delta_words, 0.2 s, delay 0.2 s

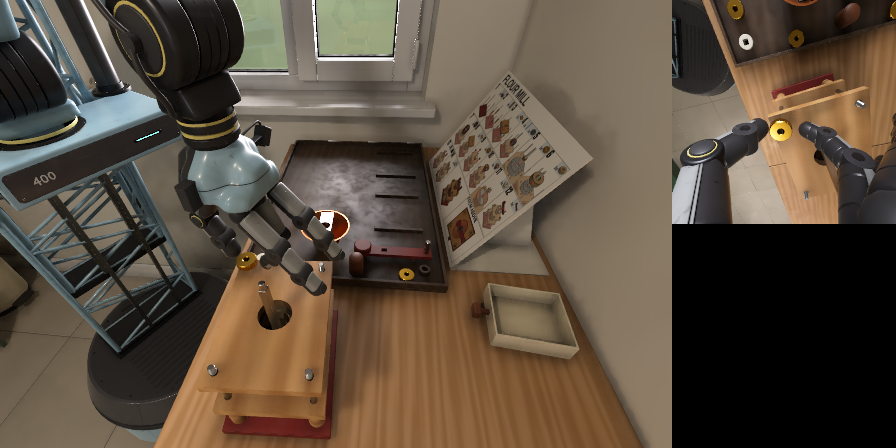R -136 333 324, 1 100 0, 92 -1 -40, 37, tips 0 -31 176, 30 124 157, 0 29 178, -30 125 157. Camera 1364, -2 66 75, 100 3 0

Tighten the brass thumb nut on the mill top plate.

R left 1 near 3 ccw 28 close 1t500500500i500500501m500500500r500500500
